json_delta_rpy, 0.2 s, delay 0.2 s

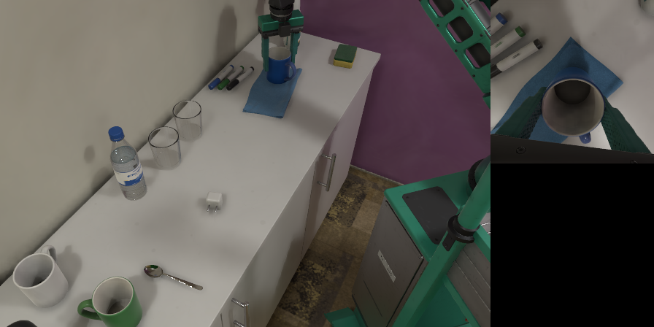R 905 287 63, 0 0 -100, 2 -100 0, 78. Camera -187 681 850, 66 -16 -74, -26 -96 -2

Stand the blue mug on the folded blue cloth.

{"arm": {"grip": 0.79}}
